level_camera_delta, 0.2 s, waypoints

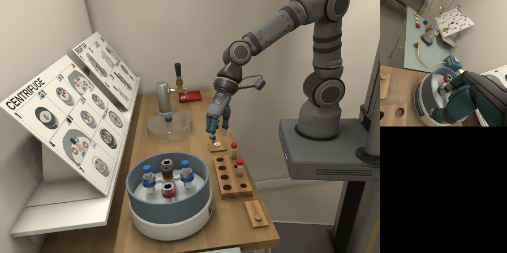R 45 368 627, -1 100 -2, -66 -2 -75, 19, tips 13 17 105, 13 62 106, 6 36 62. Base. Camera 563, -4 47 88, 100 9 0

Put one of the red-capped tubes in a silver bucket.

R532509518501500499499t500500500i500500500m500500500 B500500500
